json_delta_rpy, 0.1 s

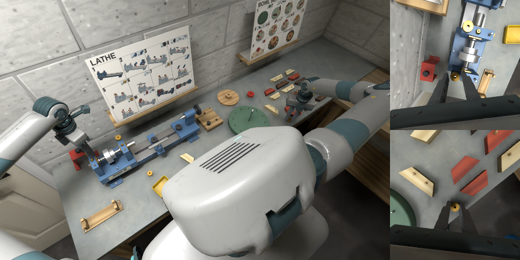R 329 -786 19, 0 1 -100, -77 -64 -1, 24. L 621 208 198, 0 -1 -100, -93 -38 1, 35. Base. Camera 49 83 926, 47 -34 -82, -57 -82 1

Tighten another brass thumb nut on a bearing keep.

{"right": {"grip": 0.00}, "left": {"rotation": {"roll": 0.0, "pitch": -0.1, "yaw": 11.4}}}
